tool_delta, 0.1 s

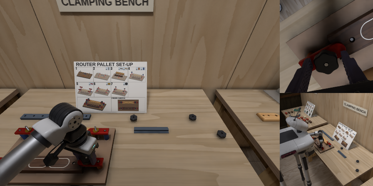R -199 495 256, 0 100 0, -95 0 30, 52. Base. Head 0 37. Camera 580, 0 60 80, 100 0 0

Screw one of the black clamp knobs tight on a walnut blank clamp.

R500500500500500496498 B500500500 E500500
